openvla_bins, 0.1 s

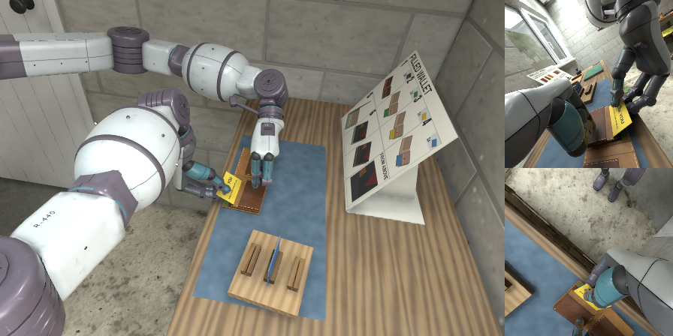R -76 56 825, 79 44 43, -61 54 58, 0, tips 20 51 153, 27 66 154, 5 66 154. L 14 45 838, -9 92 38, -4 -39 92, 0, tips 30 -54 100, 28 -49 149, 8 -54 94. Base. Camera 632, 5 -74 -67

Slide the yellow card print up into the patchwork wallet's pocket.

128 128 128 128 128 128 0 128 128 128 128 128 128 128 128 128 125 126 128 128 128 128 0 128 128 128 128 126 129 128 128 128 128 128 128
